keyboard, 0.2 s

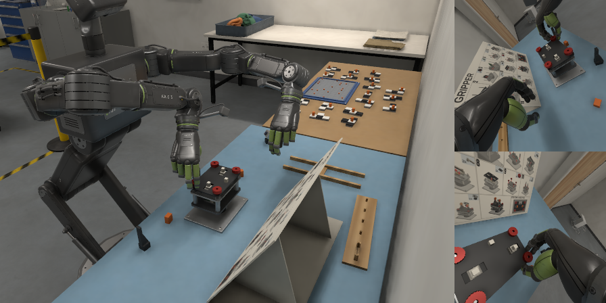R -102 542 790, 0 100 0, 0 0 -100, 29, tips 15 25 124, 24 69 125, 6 69 126, -10 41 64, -22 39 59. L 147 512 915, 0 100 0, 40 0 92, 29, tips 15 -25 124, 23 -69 125, 7 -70 126, -10 -40 66, -22 -39 60. Base. Camera 673, -1 50 87, 100 2 0

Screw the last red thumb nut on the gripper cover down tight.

R> r1 q17 ring 0 0 1 L> x1
